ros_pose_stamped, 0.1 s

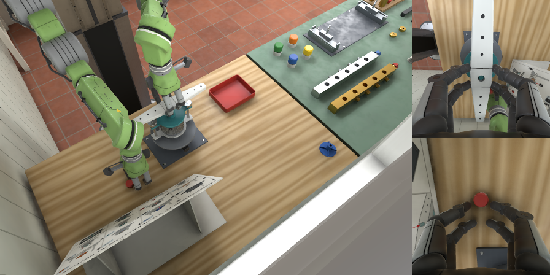R 573 -190 15, 0 -12 -99, -100 1 0, 32, tips 19 -25 146, 18 24 146, -18 16 144, -18 -17 144. L 513 -4 216, 0 0 -100, 100 0 0, 34, tips 18 25 146, 18 -25 146, -18 -25 146, -18 25 146. Base. Camera 1017 -221 901, -42 30 -85, 58 81 0
right_pose: {position: {x: 0.5725, y: -0.1899, z: 0.0147}, orientation: {x: 0.704, y: -0.708, z: 0.043, w: 0.042}}
right_gripper: {position: 0.0324}
right_thumb: {thumb_x: 0.0190, thumb_y: -0.0249, thumb_z: 0.1462}
right_index: {index_x: 0.0184, index_y: 0.0235, index_z: 0.1463}
right_middle: {middle_x: -0.0184, middle_y: 0.0164, middle_z: 0.1440}
right_ring: {ring_x: -0.0184, ring_y: -0.0167, ring_z: 0.1441}
left_pose: {position: {x: 0.5131, y: -0.0044, z: 0.2162}, orientation: {x: -0.709, y: -0.706, z: -0.003, w: 0.001}}
left_gripper: {position: 0.0341}
left_thumb: {thumb_x: 0.0184, thumb_y: 0.0249, thumb_z: 0.1458}
left_index: {index_x: 0.0184, index_y: -0.0252, index_z: 0.1461}
left_middle: {middle_x: -0.0184, middle_y: -0.0251, middle_z: 0.1461}
left_ring: {ring_x: -0.0184, ring_y: 0.0249, ring_z: 0.1461}
base: {forward: 0.0000, left: 0.0000, turn_left: 0.000}

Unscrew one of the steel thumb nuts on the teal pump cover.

right_pose: {position: {x: 0.5708, y: -0.1903, z: 0.0337}, orientation: {x: 0.704, y: -0.708, z: 0.043, w: 0.044}}
right_gripper: {position: 0.0383}
right_thumb: {thumb_x: 0.0190, thumb_y: -0.0276, thumb_z: 0.1462}
right_index: {index_x: 0.0184, index_y: 0.0275, index_z: 0.1463}
right_middle: {middle_x: -0.0184, middle_y: 0.0384, middle_z: 0.1460}
right_ring: {ring_x: -0.0184, ring_y: -0.0387, ring_z: 0.1461}
left_pose: {position: {x: 0.5136, y: -0.0040, z: 0.2453}, orientation: {x: -0.708, y: -0.706, z: -0.003, w: 0.001}}
left_gripper: {position: 0.0194}
left_thumb: {thumb_x: 0.0184, thumb_y: 0.0089, thumb_z: 0.1398}
left_index: {index_x: 0.0184, index_y: 0.0003, index_z: 0.1362}
left_middle: {middle_x: -0.0184, middle_y: 0.0005, middle_z: 0.1361}
left_ring: {ring_x: -0.0184, ring_y: -0.0001, ring_z: 0.1371}
base: {forward: -0.0001, left: 0.0001, turn_left: 0.000}
